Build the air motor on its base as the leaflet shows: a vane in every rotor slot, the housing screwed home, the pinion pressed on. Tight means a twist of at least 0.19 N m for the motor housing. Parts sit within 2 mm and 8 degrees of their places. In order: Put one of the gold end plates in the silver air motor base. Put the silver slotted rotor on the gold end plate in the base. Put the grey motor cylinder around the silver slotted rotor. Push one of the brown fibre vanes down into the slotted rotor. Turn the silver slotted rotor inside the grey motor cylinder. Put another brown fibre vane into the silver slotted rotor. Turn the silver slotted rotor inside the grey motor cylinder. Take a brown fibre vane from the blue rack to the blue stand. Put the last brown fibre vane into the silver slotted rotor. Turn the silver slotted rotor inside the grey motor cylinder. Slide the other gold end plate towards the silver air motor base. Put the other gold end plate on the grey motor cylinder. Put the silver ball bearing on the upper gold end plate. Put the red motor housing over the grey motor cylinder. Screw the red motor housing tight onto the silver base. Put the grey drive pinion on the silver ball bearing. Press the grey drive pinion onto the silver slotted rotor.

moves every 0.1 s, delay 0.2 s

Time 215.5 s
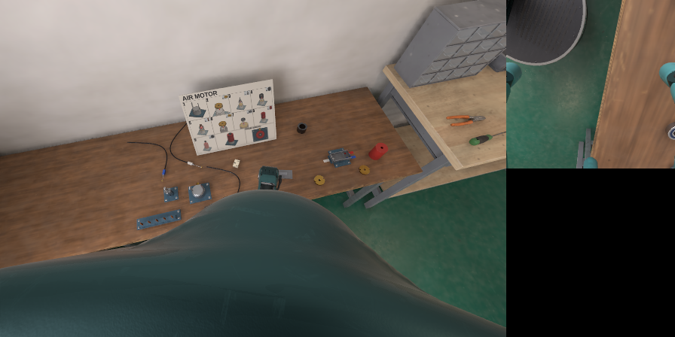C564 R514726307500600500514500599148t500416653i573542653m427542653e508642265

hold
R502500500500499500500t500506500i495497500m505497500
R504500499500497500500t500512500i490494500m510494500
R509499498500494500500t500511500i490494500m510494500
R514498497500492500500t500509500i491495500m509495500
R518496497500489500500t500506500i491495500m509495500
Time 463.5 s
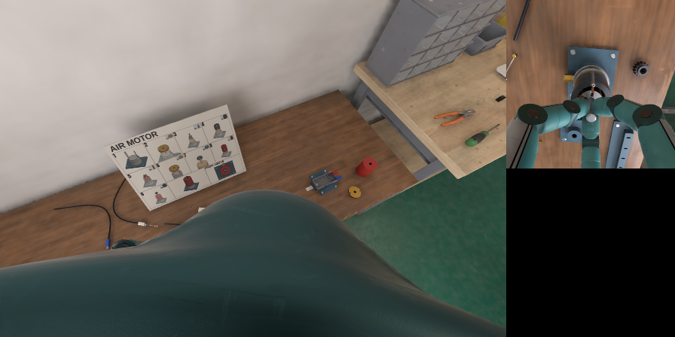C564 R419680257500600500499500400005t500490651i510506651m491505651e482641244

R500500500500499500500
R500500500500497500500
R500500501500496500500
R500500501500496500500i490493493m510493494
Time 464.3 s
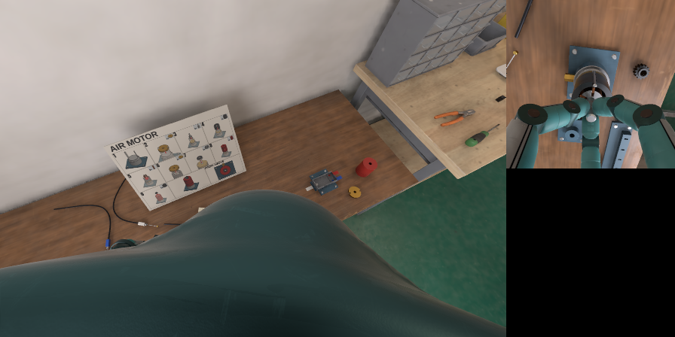C564 R419680257500600500504500400005t500490651i510506651m491505651e482641244

Ri490492494m510493494
Ri490492494m510493494
Rt500506497i492494495m507495495
Rt500502499i497498498m503498498
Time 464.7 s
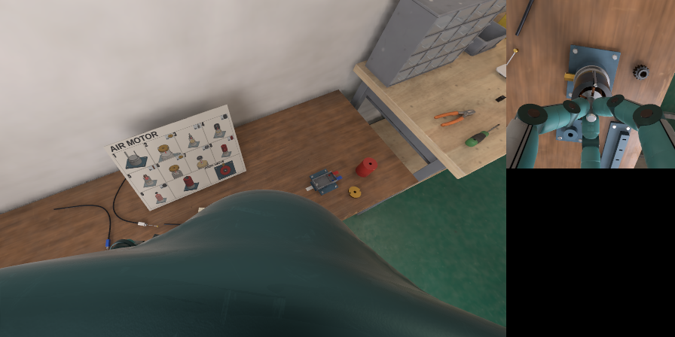C564 R419680257500600500506500400005t500490651i510506651m491505651e483641244

R500500500t500499500i501500500m499500500
Rt500499500i501501500
Rt500498500i502501500m499501500
Rt500498500i502501500m498501500
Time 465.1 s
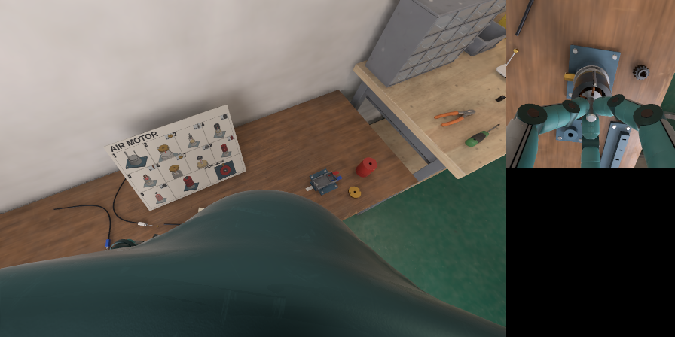C564 R419680257500600500506500400007t500489652i511506651m490506651e483641244

Rt500494500i505503500m494503500
Rt500488501i510506501m489506501
Rt500483501i514508501m486508501
Rt500484501i513508501m486508501
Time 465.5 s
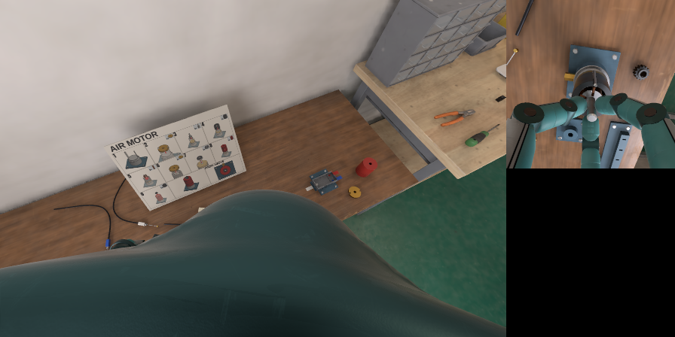C564 R419680257500600500506500400013t500486652i513508651m487507651e483641244

Rt500490500
hold
hold
hold
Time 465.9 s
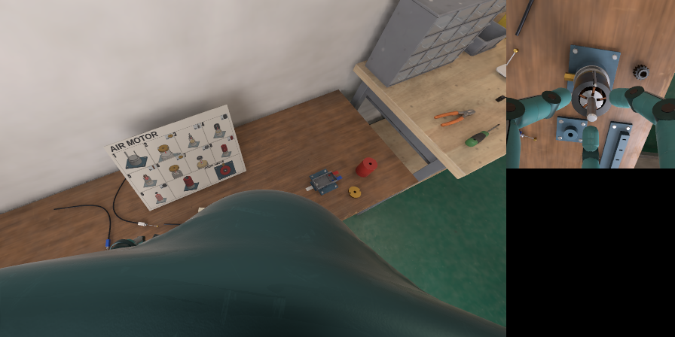C564 R419680257500600500506500400048t500467653i528516653m472516653e483641244

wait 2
R500500500500499500500
R501500500500495500500
R501500500500488500500
R501500500500477500500
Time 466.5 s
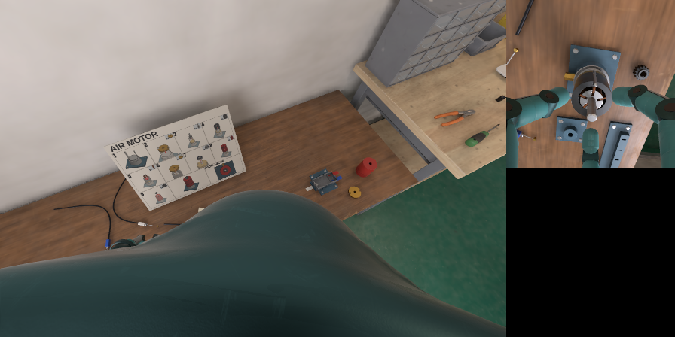C564 R419680257500600500507500400052t500466652i529517653m470517653e483641244

R500500500500466500500
R500500501500457500500
R501500501500453501500
R501500500500453501500
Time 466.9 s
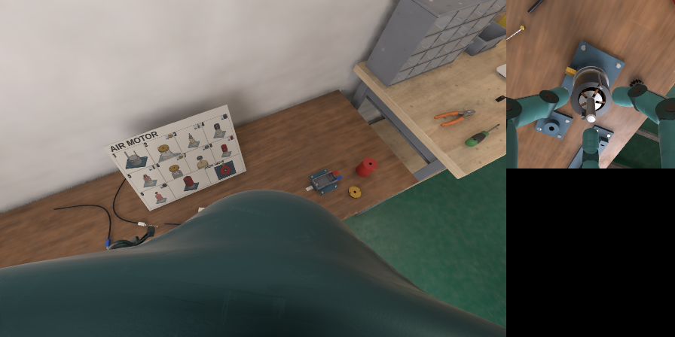C564 R419680257501600500543499410052t500466652i529517653m470517653e487642244

R500500500500455501500
R499500500500465500500
R499500500500477500500
R500500500500489500500
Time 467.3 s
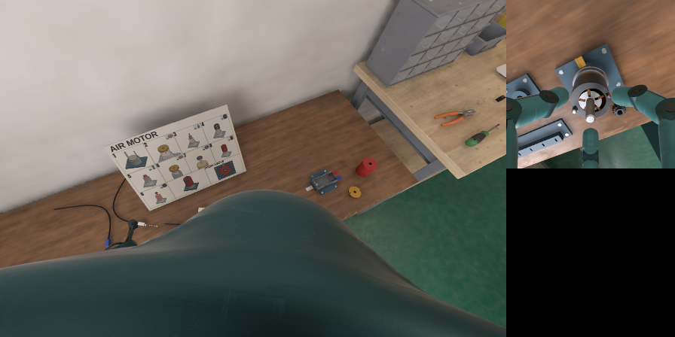C564 R419680257500600500589500454052t500466652i529517653m470517653e496644246

R501500500
hold
hold
Rt500503500i497498500m503498500
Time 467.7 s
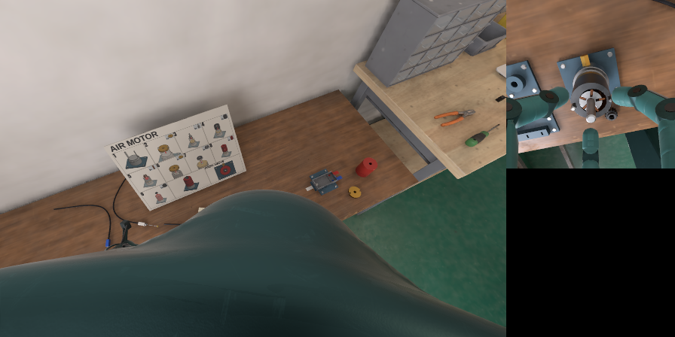C564 R419680257501600500594500467052t500466652i529517653m470517653e497644246

Rt500505500i495497500m505497500
Rt500505500
Rt500505500i495497500m505497500
Rt500505500i495497500m505497500
Rt500505500i495497500m505497500
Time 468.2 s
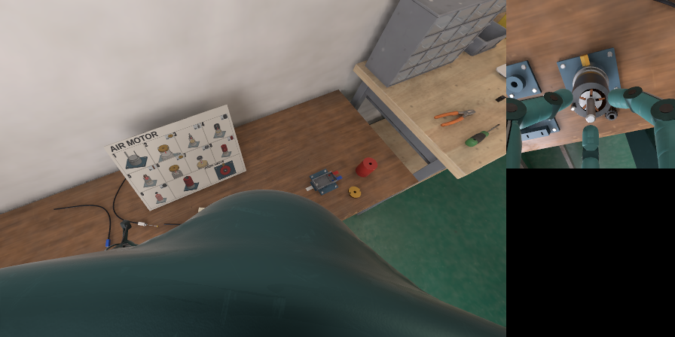C564 R419680257501600500594500467042t500471652i525514653m475515653e497644246

Rt500505500i495497500m505497500
Rt500505500i495497500m505497500
Rt500505500i495497500m505497500
Rt500505500i495497500m505497500
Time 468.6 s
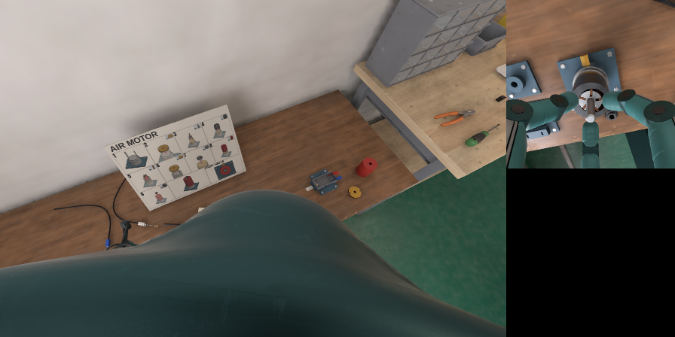C564 R419680257501600500594500467029t500477652i519511653m481511653e497644246

Rt500505500i495497500m505497500
Rt500505500i495497500m505497500
Rt500505500i495497499m505497499
Rt500505500i496498499m504497499
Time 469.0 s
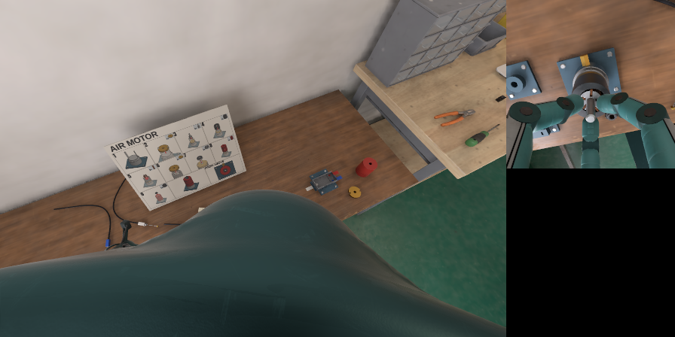C564 R419680257501600500594500467016t500483652i513508653m486508653e497644246

Rt500501500m502499499
Rt500503498i494496497m506496497
Rt500508495i487492492m513492492
Rt500514492i481489487m519489487
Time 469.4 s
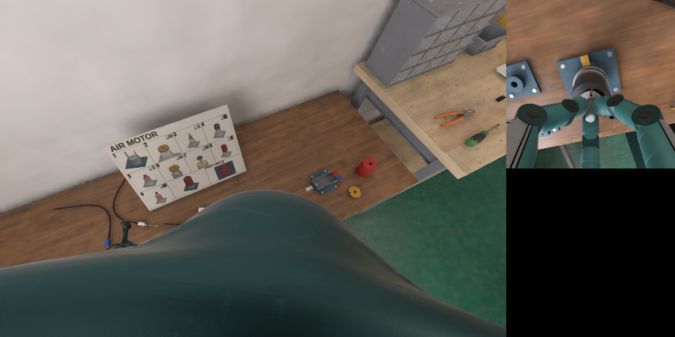C564 R419680257501600500594500467008t500487653i510506653m489506653e497644246

Rt500513493
hold
Ri483490489m517490489
hold
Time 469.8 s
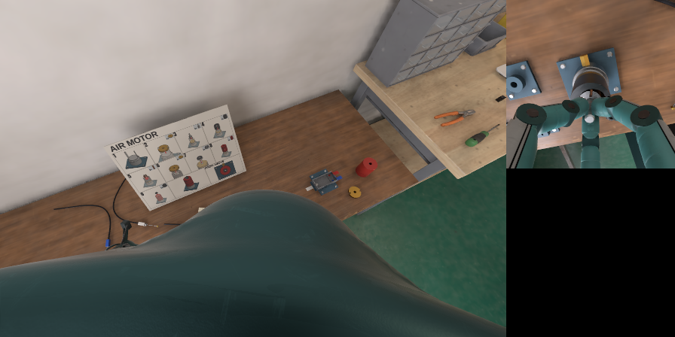C564 R419680257501600500594499467005t500489651i509505652m491505652e497644246

hold
hold
R500499500500502500500
R500499500500504500500
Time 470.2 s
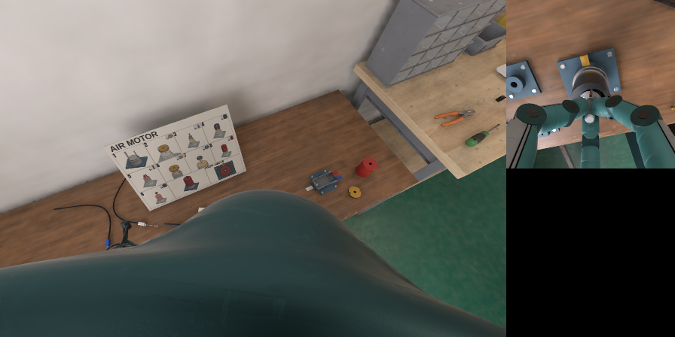C564 R419680257501600500594499467005t500489651i509505652m491505652e497644246

R500499500500505500500
R500500500500506500500
R500500500500507500500
R500500500500507500500
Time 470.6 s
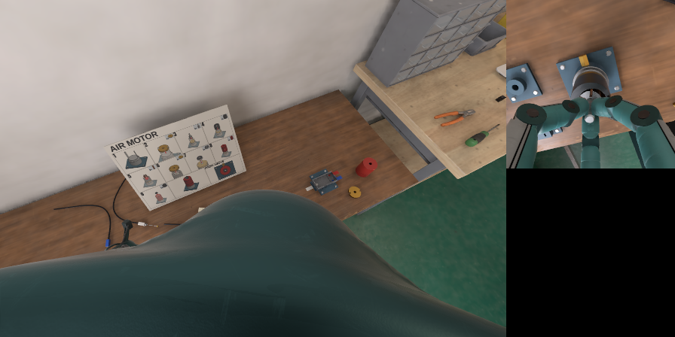C564 R419680257501600500592499462005t500489651i509505652m491505652e497644246

R500499500500507500500
R500499500500507500500
R500499500500508500500
R500500500500508500500
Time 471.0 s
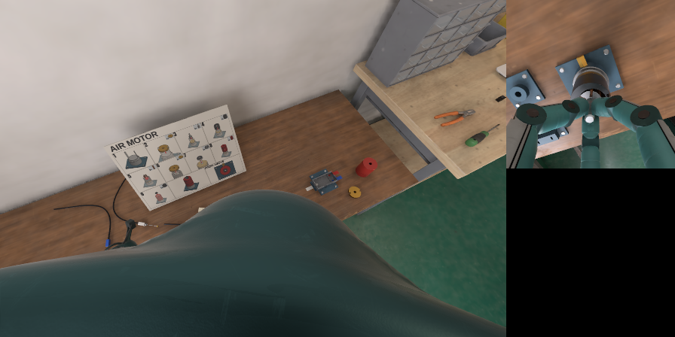C564 R419680257501600500588499453005t500489651i509505652m491505652e496644246

R500500500500507500500
R500499500500507500500
R500499500500507500500
R500500500500507500500
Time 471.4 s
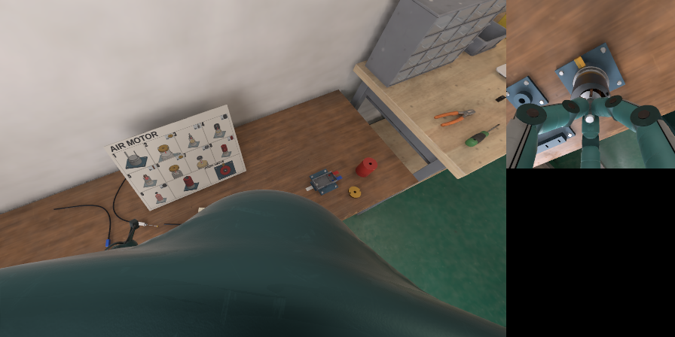C564 R419680257501600500583499444005t500489651i509505652m491505652e496644246

R500500500500507500500
R500499500500507500500
R500499500500507500500
R500499500500507500500
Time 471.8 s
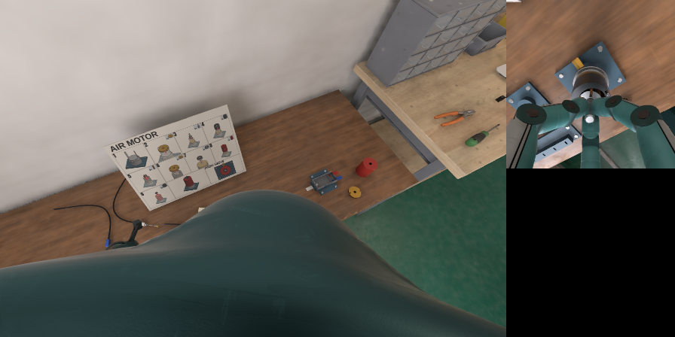C564 R419680257501600500576499435004t500489651i509505652m491505652e495643246

R500500500500508500500
R500500500500508500500
R500500500500507500500
R500499500500507500500
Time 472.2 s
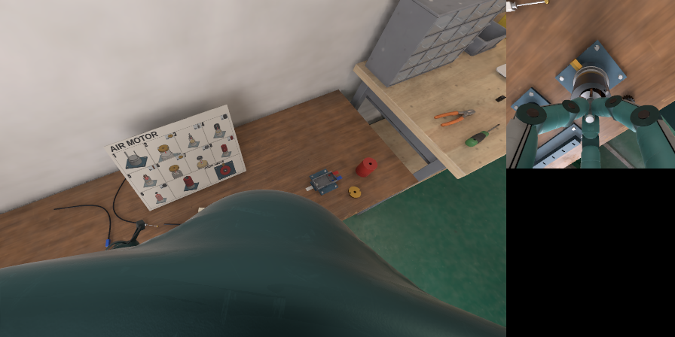C564 R419680257500600499569499428004t500489651i509505652m491505652e493643245

R500499500500507500500
R500499500500507500500
R500500500500507500500t500509495i486491490m515491490
R500500500501507500500
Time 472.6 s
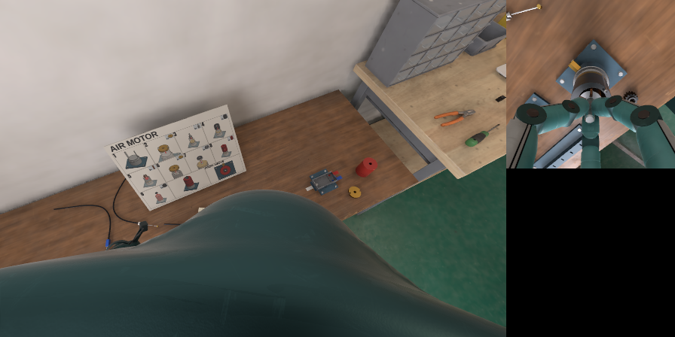C564 R419680257500600499561499421004t500489651i508505652m491505652e492643245

R500499500500507500500t500507497i488493493m512492493
R500499500500507500500
R500499500500508500500t500507496
R500500499500507500500
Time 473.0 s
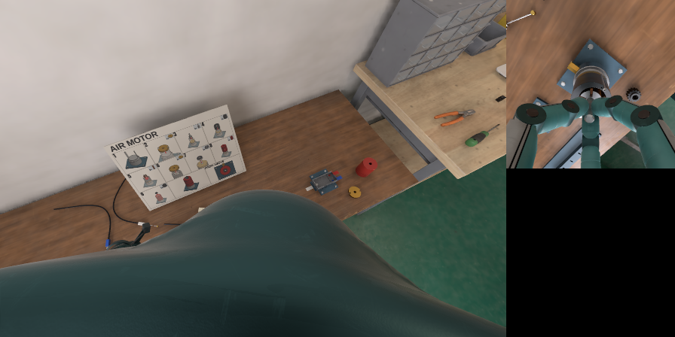C564 R419680257500600499553499415005t500488652i509505652m491505652e491643245

R500499500500507500500
R500499500500507500500
R499499500500507500500
R500500500500508500500
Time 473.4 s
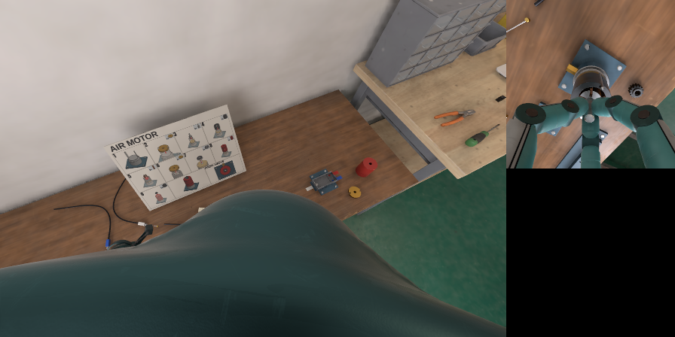C564 R419680257500600500544500410005t500488651i509505652m491505652e489643245

R500500500500508500500
R500500500500507500500
R500500500500507500500
R500499500500507500500
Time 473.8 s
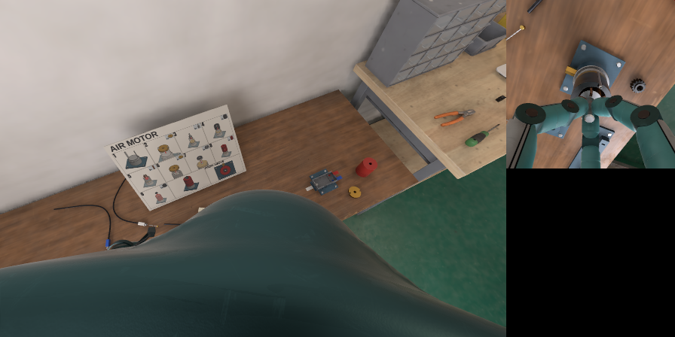C564 R419680257500600499534499406005t500488651i509505652m491505652e488642244

R500499500500507500500
R500499500500507500500
R501499500500507500500m512492492
R501500500500507499500
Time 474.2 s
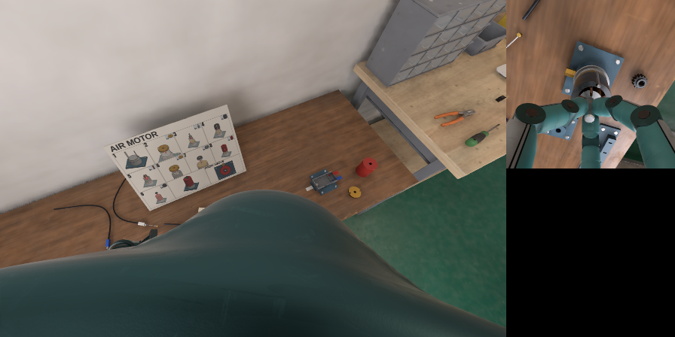C564 R419680257500600499524500403005t500488651i509505652m491505652e486642244

R500500500500508499500m512492492
R500500500500507500500m512492492
R500499500500507500500i489492492m512492492
R500499500500507500500i489492492m512492492
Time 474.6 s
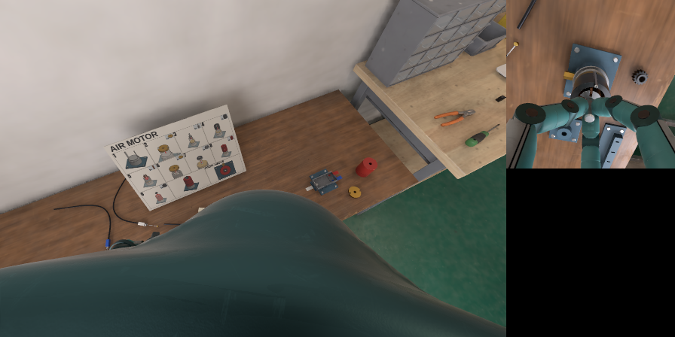C564 R419680257500600499513499401005t500488651i509505652m491505652e484642244

R500499500500507500500i489492492m511492492
R500500500500507500500i489492493m511492492
R500500500500506500500i489492493m511492492
R500499500500504500500i489492493m511491493
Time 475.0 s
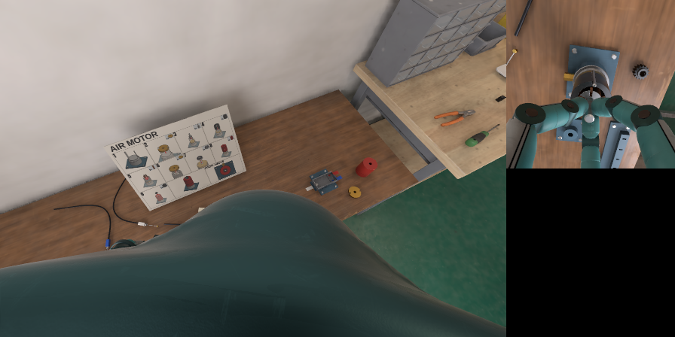C564 R419680257500600499504499400005t500488651i509505651m491505652e483641244

R500499500500503500500i489492493m511491493
Ri489492493m511491493
Rt500507497i489492493m512491493
Ri489492493m512491492
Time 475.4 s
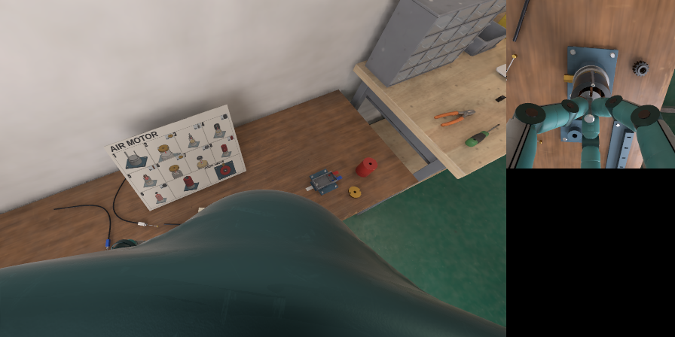C564 R419680257500600499498499400005t500488651i509505651m491505652e482641244

Ri489492493m512491492
Ri489492493m511491492
R501500500500499500500i489492493m511491492
R501500500500497500500i489492493m511491492
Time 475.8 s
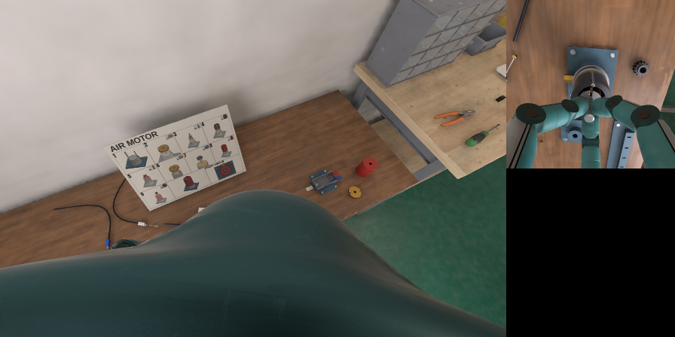C564 R419680257500600499498499400005t500488652i509505651m491505652e482641244

R500500500500496500500i489492493m511491492
R500500500500496500500i489492493m511491492
R500499500500496500500i489491493m511491492
R500499500500497500500i489491493m511491492
